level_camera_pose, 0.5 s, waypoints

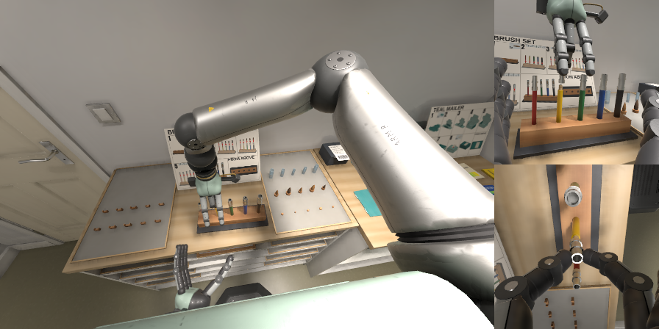R -117 519 299, 0 100 0, 15 0 -99, 7, tips 0 -13 145, 23 90 138, 0 12 147, -23 90 139. L -123 536 122, 19 -31 93, 98 0 -20, 126, tips 0 76 145, 23 -74 147, 0 -74 147, -23 -74 147. Base. Head -8 48. Camera 700, 0 74 67, 100 0 0
R471630325500600500515500401007t500500500i500500500m500500500r500500500 L469634281519469593598500480126t500500500i500500500m500500500r500500500 B500500500 E500500

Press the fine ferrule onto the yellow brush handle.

R470631325500600500515500401000t500504499i500499500m500494498 Li500499500
